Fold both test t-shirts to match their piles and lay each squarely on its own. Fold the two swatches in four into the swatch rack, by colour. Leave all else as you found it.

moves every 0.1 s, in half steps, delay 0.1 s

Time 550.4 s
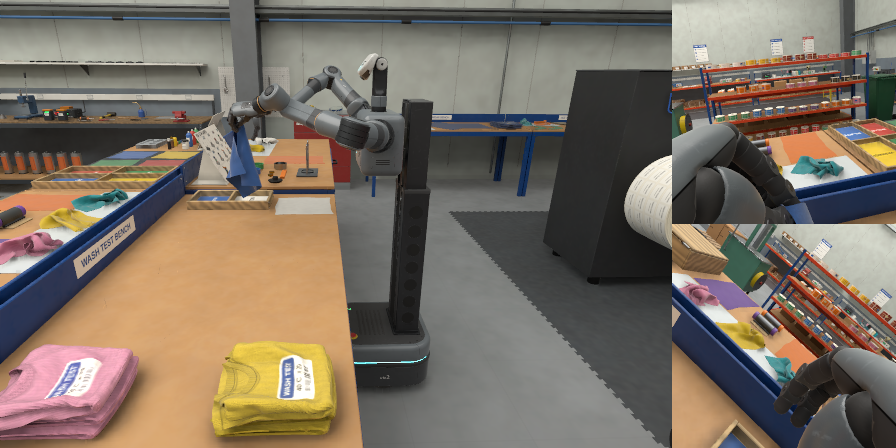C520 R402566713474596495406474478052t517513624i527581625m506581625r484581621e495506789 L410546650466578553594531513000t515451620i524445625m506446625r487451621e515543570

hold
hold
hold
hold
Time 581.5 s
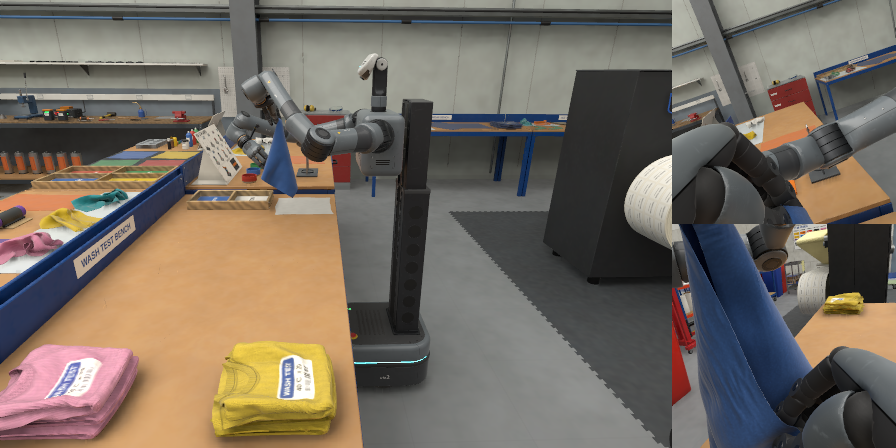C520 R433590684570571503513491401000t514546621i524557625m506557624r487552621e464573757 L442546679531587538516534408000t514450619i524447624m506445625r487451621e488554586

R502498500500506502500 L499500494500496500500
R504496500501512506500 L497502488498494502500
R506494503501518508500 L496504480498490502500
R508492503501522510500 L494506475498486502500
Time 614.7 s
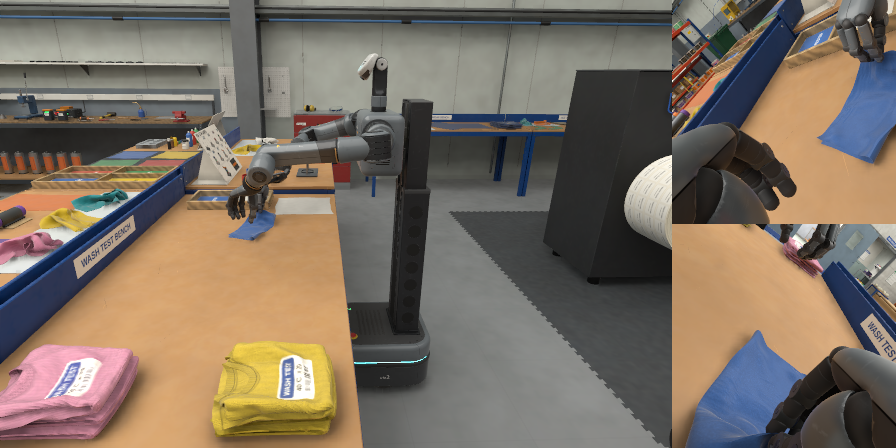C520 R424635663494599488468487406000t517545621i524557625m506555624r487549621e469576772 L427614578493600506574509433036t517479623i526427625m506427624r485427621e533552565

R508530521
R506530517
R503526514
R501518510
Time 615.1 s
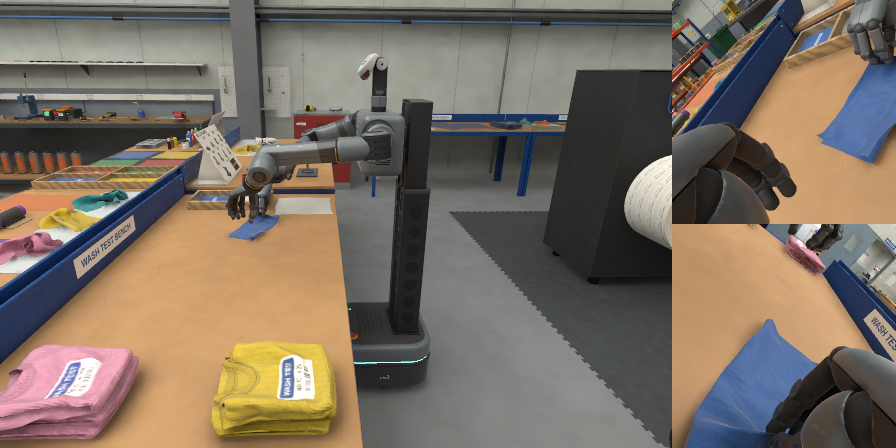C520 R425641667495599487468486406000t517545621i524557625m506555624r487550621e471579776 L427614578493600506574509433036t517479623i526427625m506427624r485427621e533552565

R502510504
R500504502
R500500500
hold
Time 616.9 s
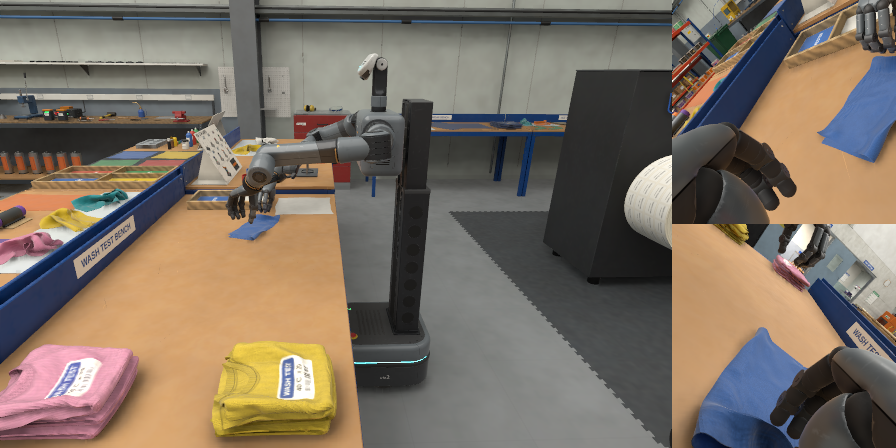C520 R428638675490596475468473409030t517524624i526570625m506570625r485571621e477580786 L427614578493600506574509433036t517479623i526427625m506427624r485427621e533552565

R511490531479500508500t500498500i500501500m500501500r500501500
R513494533477500508500t500493500i501506500m500506500r499506500
R513496535477500508500t500498500i500502500m500501500r500501500
R511498531481500506500t500495500i500505500m500505500r500505500
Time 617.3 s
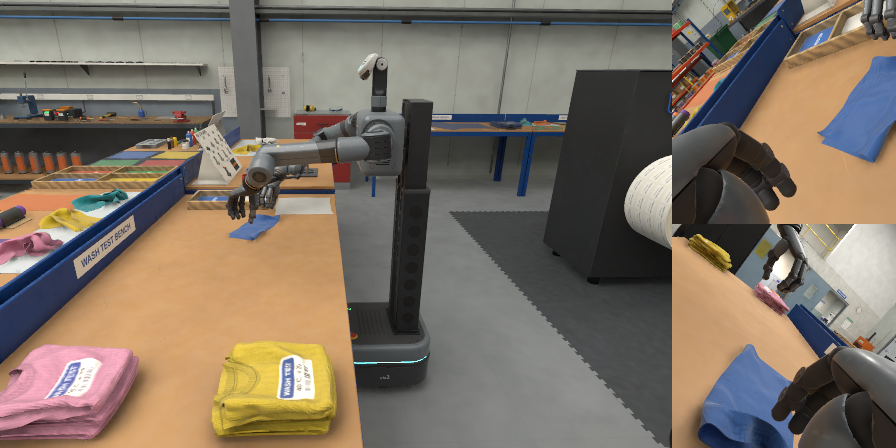C520 R430636681485590460470457414040t516519624i526575625m506575625r485575621e485581795 L427614578493600506574509433036t517479623i526427625m506427624r485427621e533552565

R510500523486500503500
R505502513
R502500504498500500500
hold
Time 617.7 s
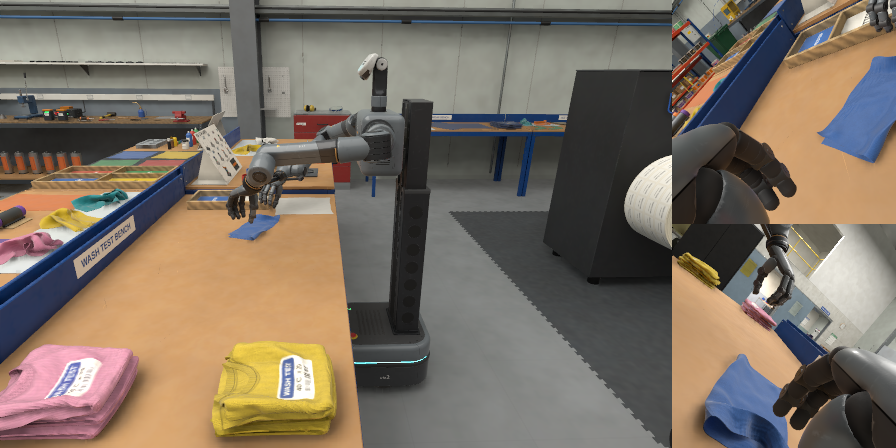C520 R431636686482586453471450418046t516515624i526578625m506578625r485579621e490579800 L427613578493600506574509433036t517479623i526427625m506427624r485427621e533552565

hold
R502498502498504496500 L504500518500496500500
R501496508495508491500 L508502539500492500500
R505494515493512485500 L514506562498488498500
R506490519492516481500t500501500i500499500m500499500r500499500 L517508576498486498500
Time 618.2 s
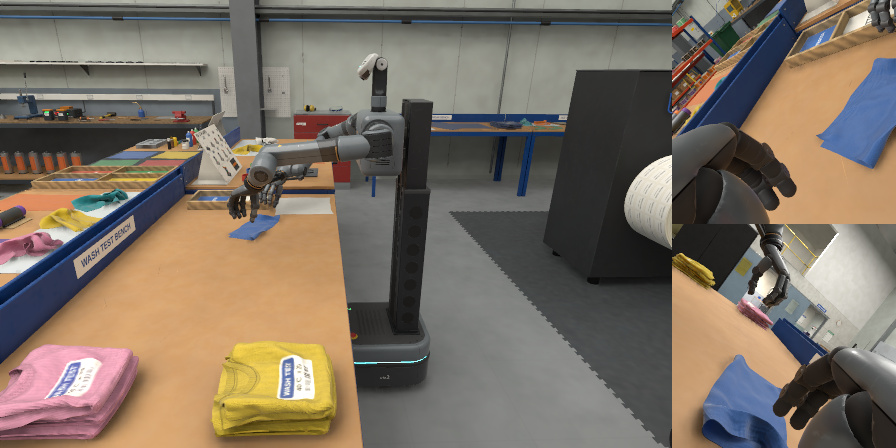C520 R432635686484586451466449421047t516515624i526578625m506579625r485579621e493581802 L428614583493600505577509436036t517479623i526427625m506427624r485427621e535548565

R506490519490518479500 L516512584498484498500
R506492519490518479500 L514516582498484498500
R507492515490518479500 L514516580498484498500
R507492513490518479500 L514516580500482498500
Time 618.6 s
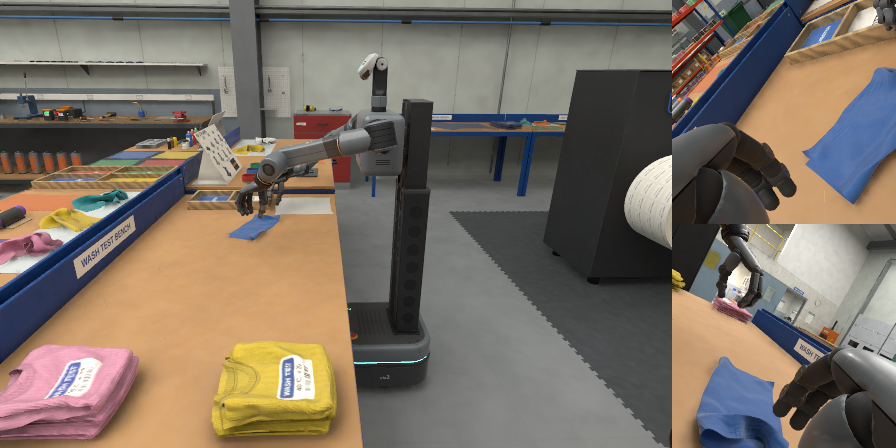C520 R433633690490585447450450429045t516516624i526577625m506578625r485578621e499586804 L431616599495600503583506444036t517479623i526427625m506427624r485427621e536545566

R507492513490518479500 L512514580500482498500
R507494513490518479500t500501500m500499500r500499500 L510516579500484498500t500501500
R507494511490518481500 L509516577500486500500
R507494507488520481500 L507520575498488500500
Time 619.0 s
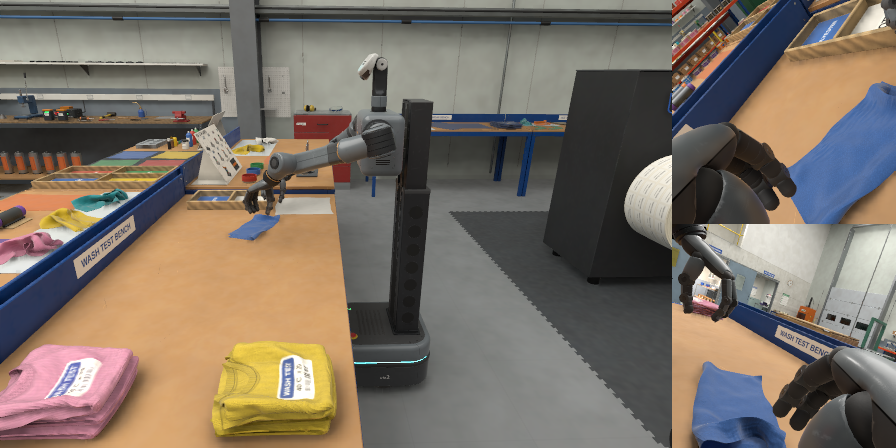C520 R435631693496581442433455441045t517516624i526577625m506577625r485578621e507592805 L434620616497600502589504455036t517479623i526427625m506427624r485427621e534550565

R507494507488520483500 L507522575498490500500
R507496507488522483500i500499500 L508524581500492500500
R509496507485522485500 L508526585500492498500
R509498507485522485500 L508528585500492498500
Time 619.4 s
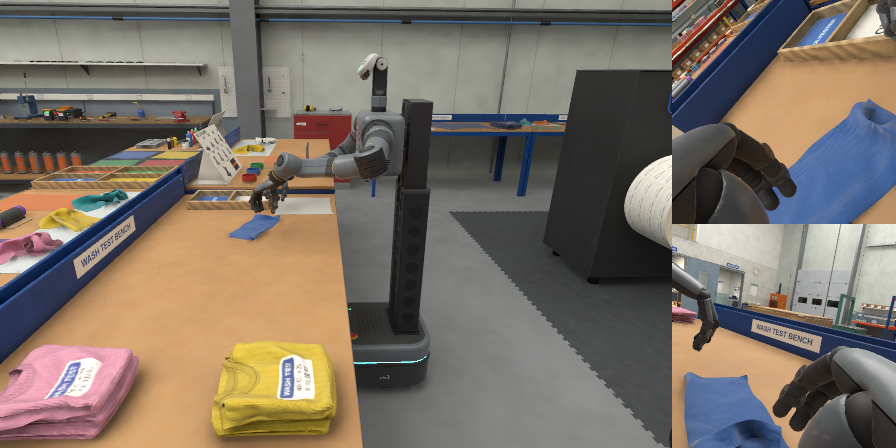C520 R436630694498576435420460456044t517517624i526577625m506577625r485577621e516601803 L436625633497600501593503463037t517480623i526427625m506427624r485427621e529567566

R509498507485522485500 L506528579500492500500
R510498505485522485500t500501500m500499500r500499500 L505528573498494500500
R508498505487522485500 L504528563498494498500e462552535
R508498503486522483500 L505528555500492498500e469544533
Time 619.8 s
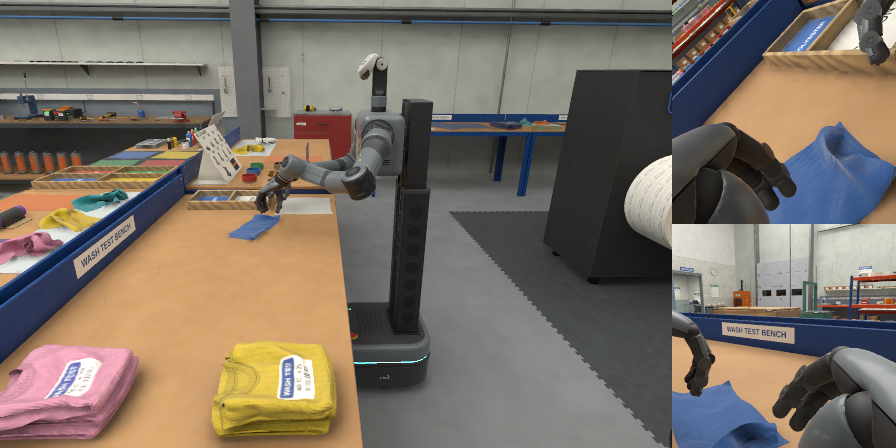C520 R438629695495569428409467474043t517517624i526576625m506577625r485577621e529611797 L437631650498600500595502468037t517480623i526427625m506427624r485427621e520584574

R508500501486522483500 L504530541500492498500
R508500501487522485500 L501530528500494500500
R506500501489516489500 L501528514500496500500
R506500501492512495500 L502524502
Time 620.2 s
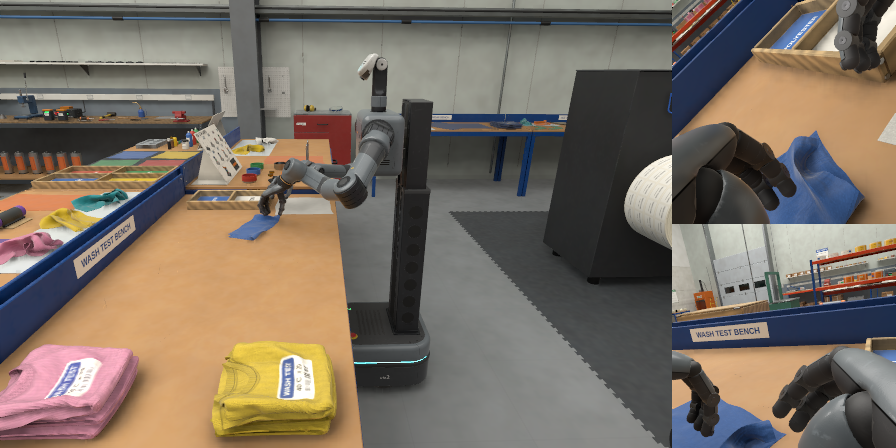C520 R440628696490561422403478495042t517517624i526576625m506576625r485576621e541620786 L438638660499600500596501474037t517480623i526427625m506427624r485427621e515594581

R504500500494510497500 L502522498
R504500498494508497500 L500522498
R504500498494508497500 L500522498
R504502498496508498500 L500520500
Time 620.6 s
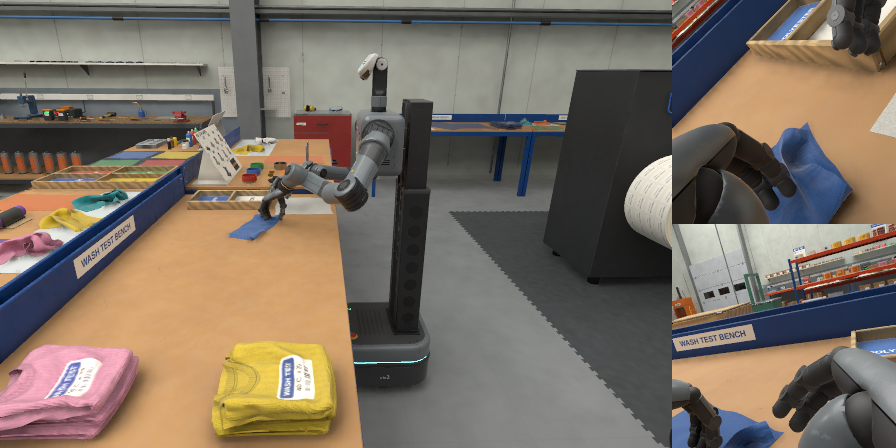C520 R440628696487558420402480502042t517517624i526576625m506576625r485576621e545622782 L438642660499600500597500474037t517480623i526427625m506427624r485427621e516595581

R504502498496506498500 L500516500
R504500498496504498500 L500512500
L500508500
hold
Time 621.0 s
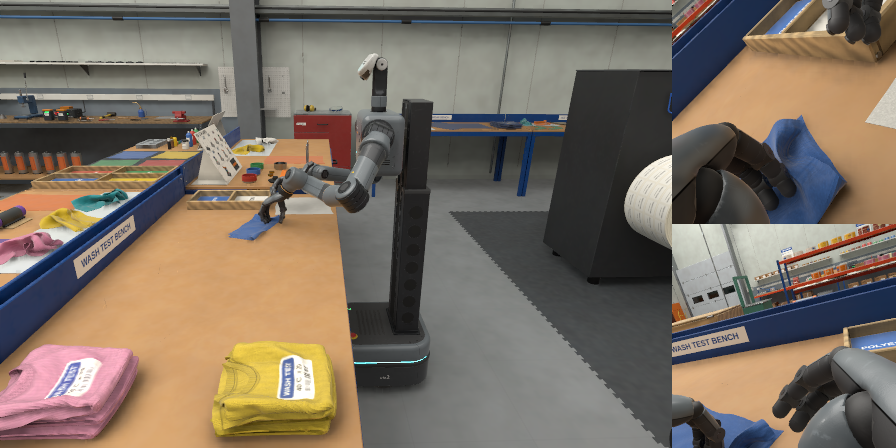C520 R441628696484556419402482507042t517517624i526576625m506576625r485576621e549623778 L438645660499600500597501474036t517480623i526427624m506427624r485427621e517596582

hold
Li500499501m500499501
Li500498501
L500506500i500499500r500503500
L498506500t500494500i500503500m500502500r501506500
L496506502t500499501r500501500
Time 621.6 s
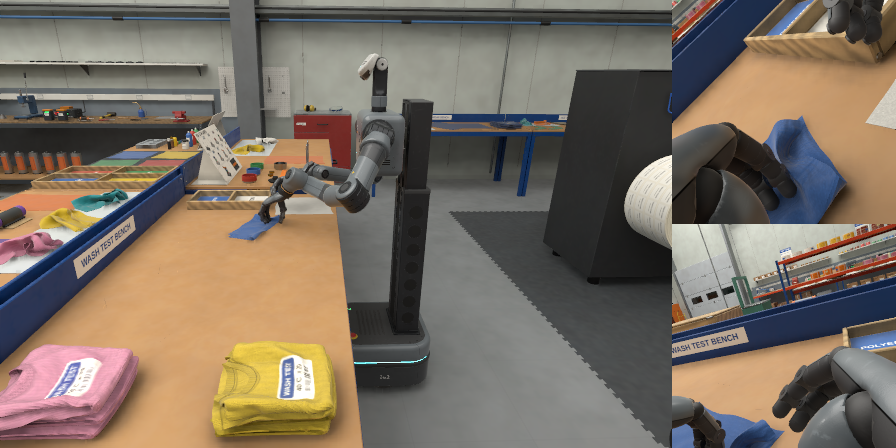C520 R441628696484556419402482507042t517517624i526576625m506576625r485576621e549623778 L438645660499600500597501474036t517480623i526427625m506427625r485427621e517596582

L496504502t500499500i500501500m500501500r500502500
L496504500t501492498i500504499m500503499r500504500
L496506500t502479495i499510498m500507499
L496504500t502478494i499511497m500506498
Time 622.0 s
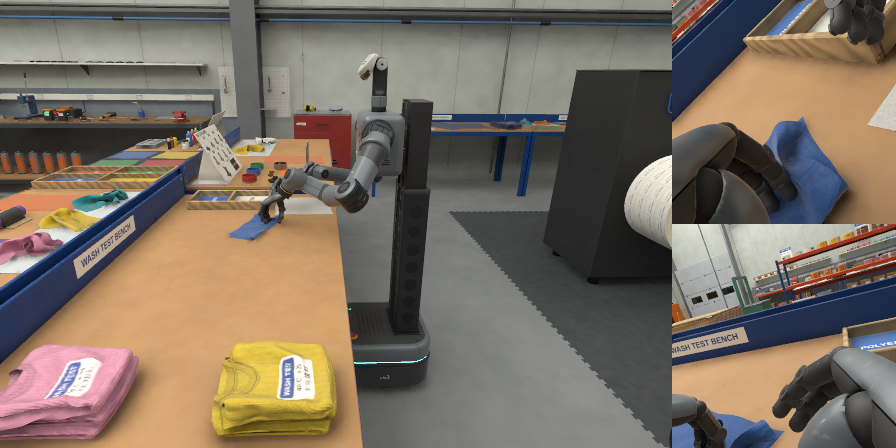C520 R441628696484556419402482507042t517517624i526576625m506576625r485576621e549623778 L437645660499600500597501474029t517476623i526431624m506430624r485431621e516597582

L496504500t502476491i499515496m500508498r500503500
L496502502t499511504i500496502m500499501r500502500
L496500502t498514506i500495503m500501502r500503500
L494500501t499511506i500497503m500501502r500504500
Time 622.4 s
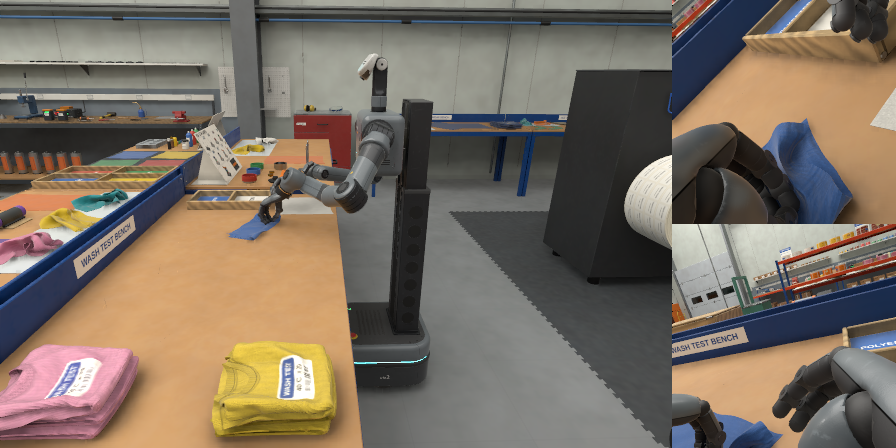C520 R441628696484556419402482507042t517517624i526576625m506576625r485576621e549623778 L436646660499600500597501474000t518456618i525442622m506437622r486436621e515597583

L494504501m500503501
L494504501t500498501i500502501m500504501r500504500
L494506501t500498500i500500501m500502500r500504500
Lt501485495i499507497m500504498r500505500
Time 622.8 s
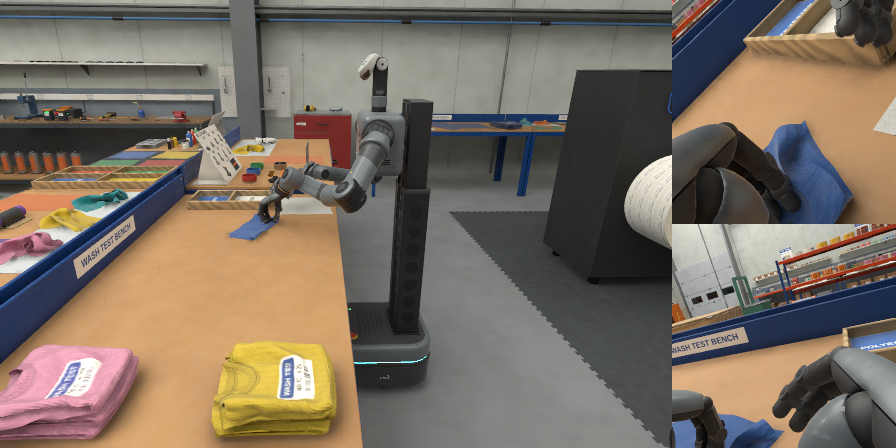C520 R441628696484556419402482507042t517517624i526576625m506576625r485576621e549623778 L435645661499600500597501474009t517466624i525441624m506439625r486440621e514597583

L496506500t503473489i499513495m500507497r500505500
L496506500t504469485i499516493m500508496
L498502500t504477488
Lr500501500
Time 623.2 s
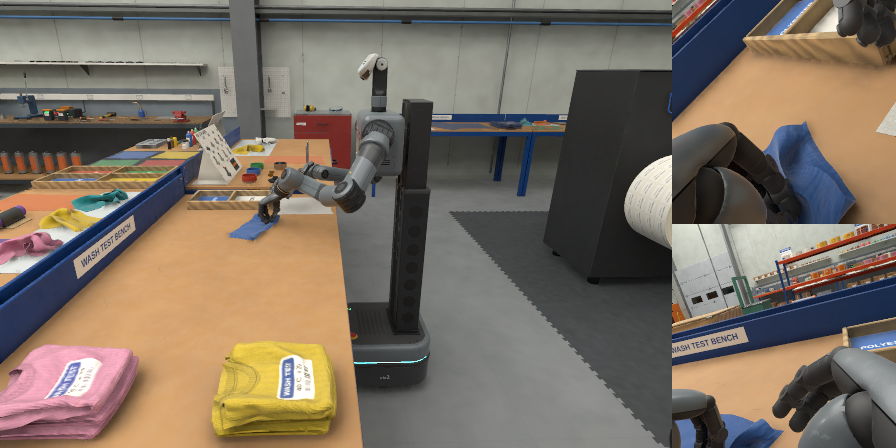C520 R441628696484556419402482507042t517517624i526576625m506576625r485576621e549623778 L434646661499600500597501474000t516454620i524447623m506445622r487446621e514597584

Lt501509504i500497502m500498503r500502500
Lt501505504i500500502m500500503r500505500
Lt501503503i500501501m500502502
Lt501498501i500503501m500504501r500504500
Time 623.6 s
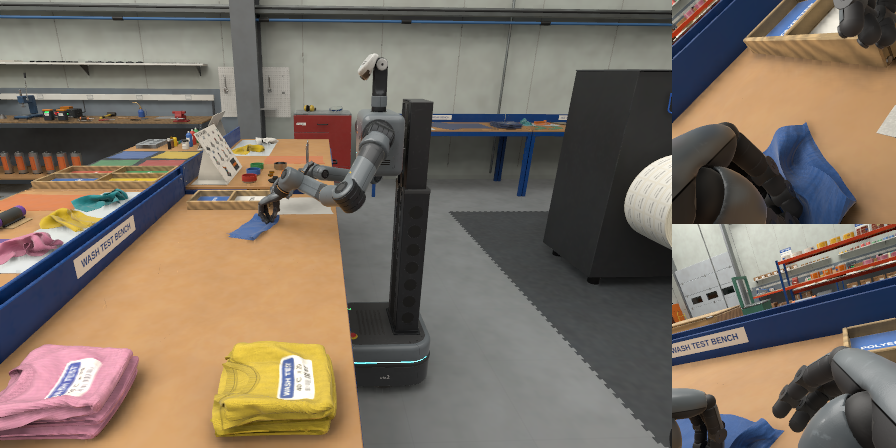C520 R441628696484556419402482507042t517517624i526576625m506576625r485576621e549623778 L434645661499600500597501474000t516458623i524447624m506445624r487449621e514597584

Lt501496500i500504500m500505500
Li500505499m500506500
Lt502491497i499506498m500503499
Lt504478491i499514495m500506497
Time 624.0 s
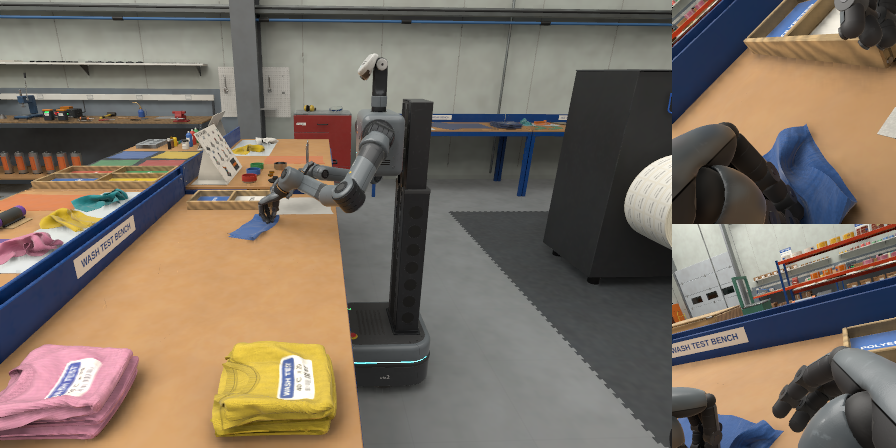C520 R441628696484556419402482507042t517517624i526576625m506576625r485576621e549623778 L434645661499600500597501474000t516458624i524448625m506450625r487452621e513597584

Lt506467483i498521490m500508494
Lt506466482i498521490m500509494
L502502498t505471486i498518492m500507496r500499500
L504494498500500500500t504485494i499510496m500505498r500498500
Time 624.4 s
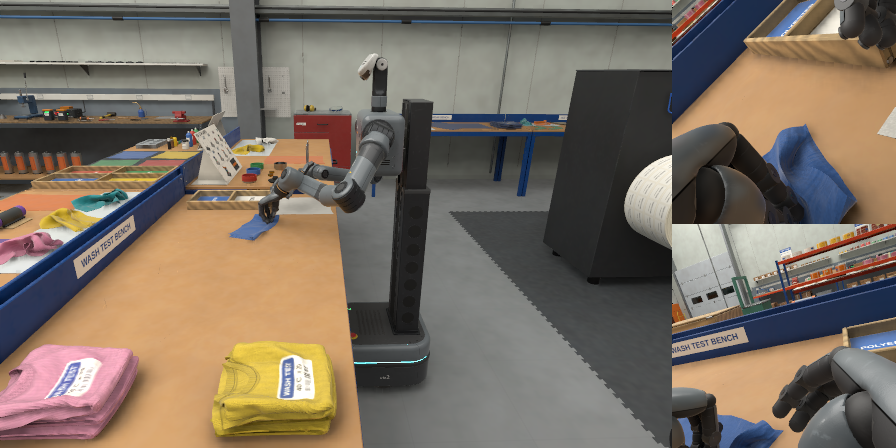C520 R441628696484556419402482507042t517517624i526576625m506576625r485576621e549623778 L434645661499600500597501474000t515454623i524449625m506449624r487452621e513597584

L506486501500500502500t502504500i500498499m500496500r499493500
R500500500 L508476503502500504500t501511501i501493500m500494501r499493500
L512476505502500504500t501507501i500496500m500496500
L512486505502500504500t501507500i501494500m500495500r500495500
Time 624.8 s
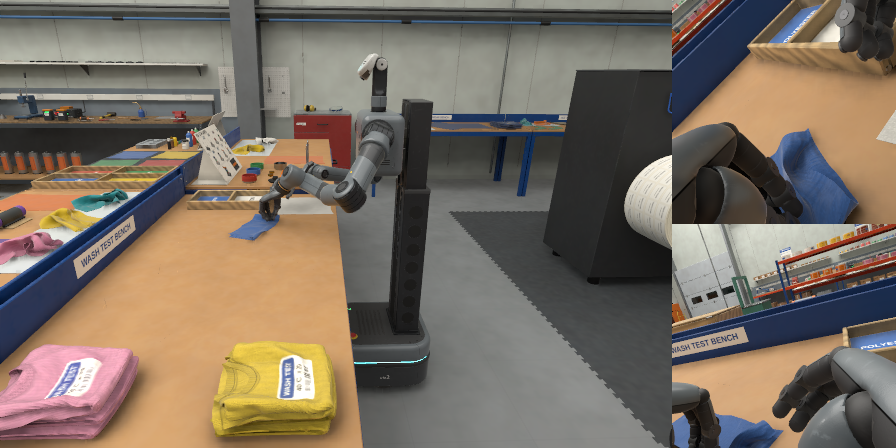C520 R441628696484556419402482507042t517517624i526576625m506576625r485576621e549623778 L435642661497600501597503474000t516461623i524444625m506445625r487446621e514597583

L511494507500500504500t500504500i500497500r500495500
L511500507500500502500t500506500i500495500m500494500r499494500
L511502507502500502500t500504500i500497500m500496500
L509504507t500508500i501493500m500492500r499492500
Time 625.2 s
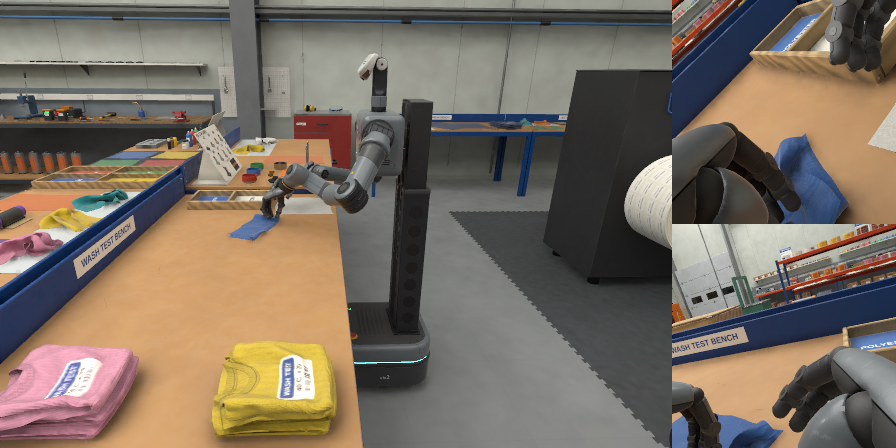C520 R441629696484556419402482507042t517517624i526576625m506576625r485576621e549623778 L438641663495600501596505474011t517467624i525439625m506440625r486439621e516597582

L506506505500500502500t500512500i501488500m500488500r499490500
L502508502t500511500m500489500r499490500
L500514500r499493500e500498498
L500520498
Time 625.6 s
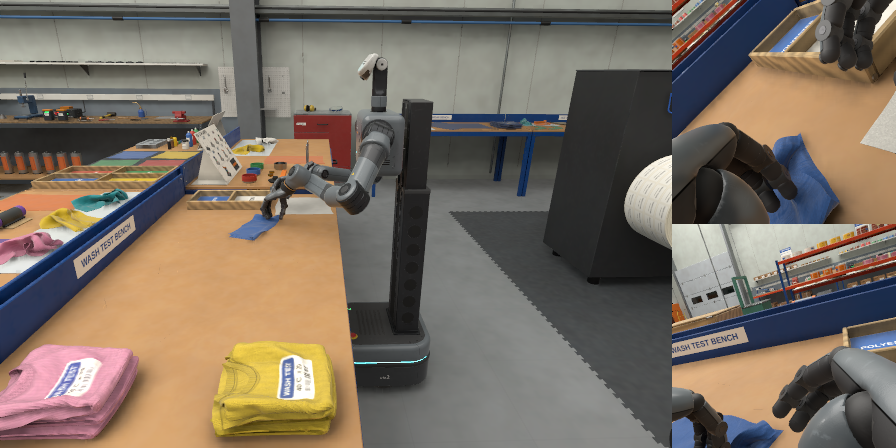C520 R441629696484556419402482507042t517517624i526576625m506576625r485576621e549623778 L439642664494600501596506474034t517479624i526428625m506428625r485428621e517598583

L500520498
L502516500
L502510500
hold
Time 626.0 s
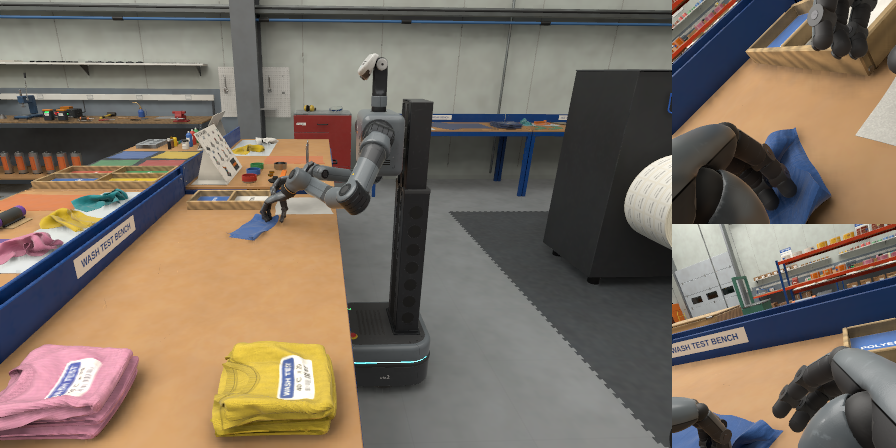C520 R441628696484556419402482507042t517517624i526576625m506576625r485576621e549623778 L439645664494600501596507474036t516480623i526427625m506426625r485426621e517598583

hold
L498510500t501500500i500502500r500503500
L498510500500500502500t501494499i500504499m500502499r501507500
L498510500t502485497i499509498m500504499
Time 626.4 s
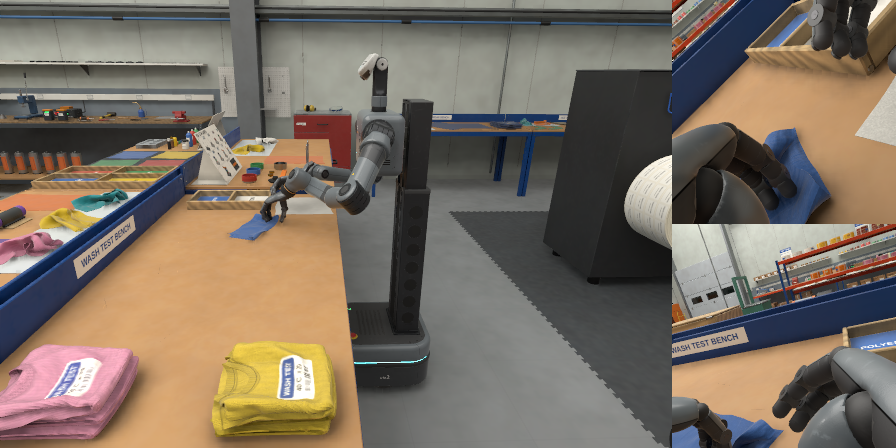C520 R441628696484556419402482507042t517517624i526576625m506576625r485576621e549623778 L439645664494600501596506474037t516480623i526428625m506426625r485428621e517598583

L496512502502500504500t502479496i499511498m500506499
L494510501t503473492i499513496m500507498
L496506502502500504500t503475491i499514496m500509498r500503500
L496504500t502482493i499512496m500508498r500504500
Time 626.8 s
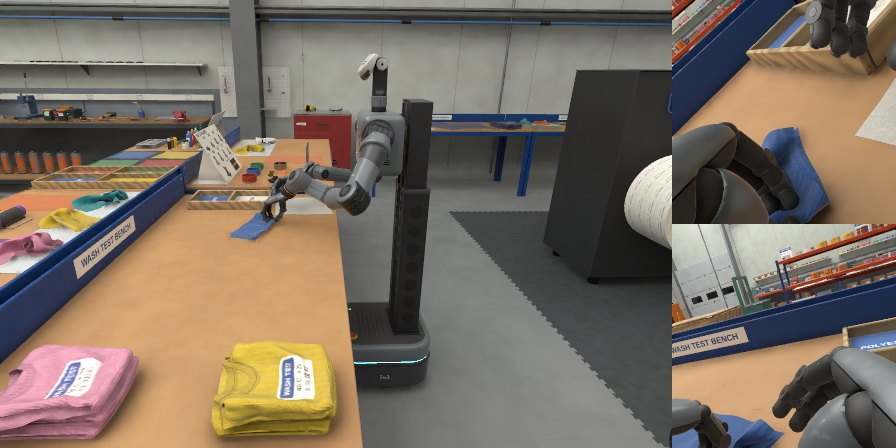C520 R441629696484556419402482507042t517517624i526576625m506576625r485576621e549623778 L438646664492600502596508474003t518457618i525441622m506434623r486433621e518599583

L498502500502500504500m500507499r500505500
L498502500t502487494i499512496m500505499r500505500
L496502502500500504500t502486494i499513496m500505499r500505500
L496502502500500504500t502485494i499514496m500505499
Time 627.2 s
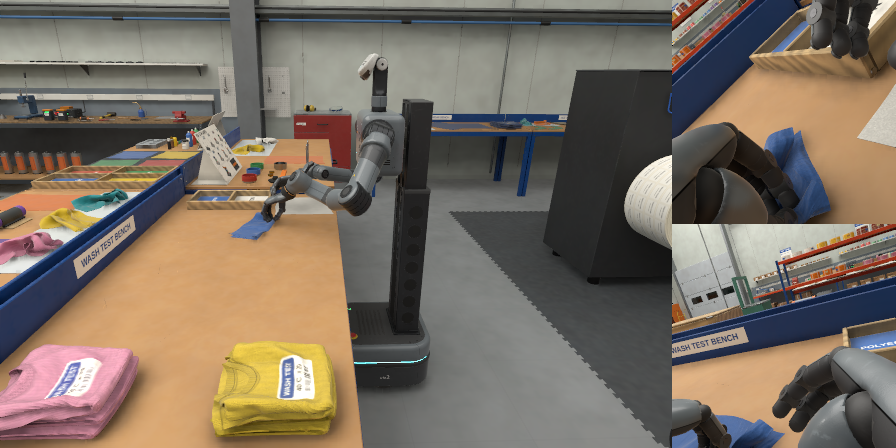C520 R441628696484556419402482507042t517517624i526576625m506576625r485576621e549623778 L437646664489599503596511474000t518455618i525441622m506440622r486439621e519600583

L496504500502500504500t503484493i499515495m500505499r500503500
L496504500502500504500t503483492i499516494m500506498r500503500
L496504500502498504500t503482491i499517494m500507498r500503500
L496504500502498504500r500503500
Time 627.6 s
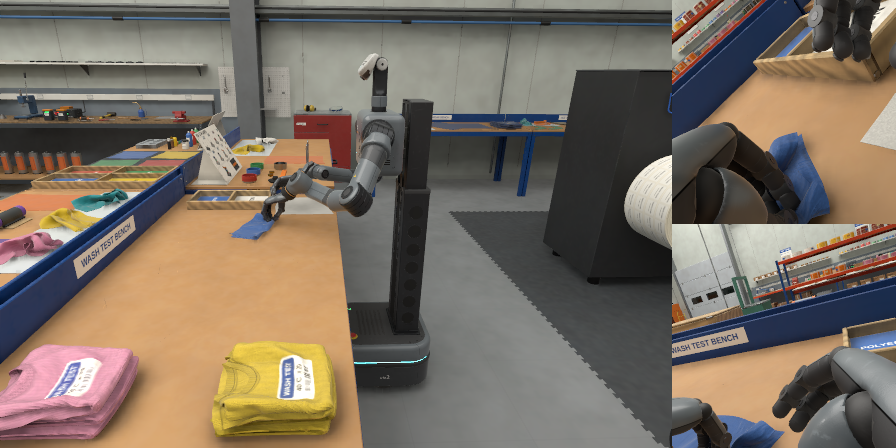C520 R441628696484556419402482507042t517517624i526576625m506576625r485576621e549623778 L436646664485599504595515474000t517455619i525442624m506442622r487443621e519600583

L496504500502500504500t503481491
Lt504480490i499517493m500506498r500502500
Lt504479490
Li499518493m500507498
Lr500501500
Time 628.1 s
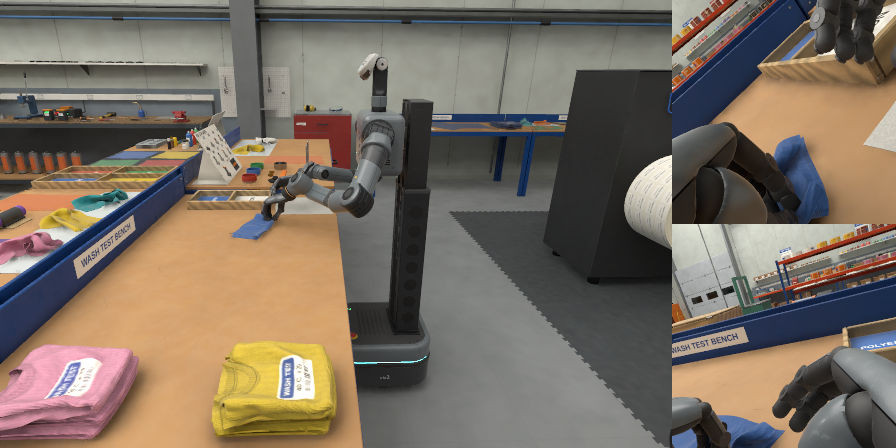C520 R441628696484556419402482507042t517517624i526576625m506576625r485576621e549623778 L436646665483598505595518474000t517455620i524443624m506444623r487446621e521601584

Lt504478489i498519492r500502500
Lm500508497
hold
L498500498r500501500
L496492498504500496500t504477488
L490482497507502495500
L488474497509502493500i498519491
